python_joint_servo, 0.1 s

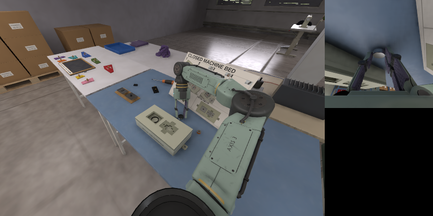R joints 36 104 -97 79 117 -108 -152, 723 13 26, -41 -11 -91, 26 -97 0, 33. Torso joints 618. Base. Head 12 42. Camera 238 17 504, 72 16 -67, 21 -98 0
arm.servo_j([0.621, 1.813, -1.702, 1.376, 2.038, -1.878, -2.650])
arm.gripper.move(0.033)
torso.move(0.618)
base.move(0.000, 0.000, 0.000)
head.move(0.211, 0.738)

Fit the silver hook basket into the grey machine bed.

arm.gripper.move(0.022)
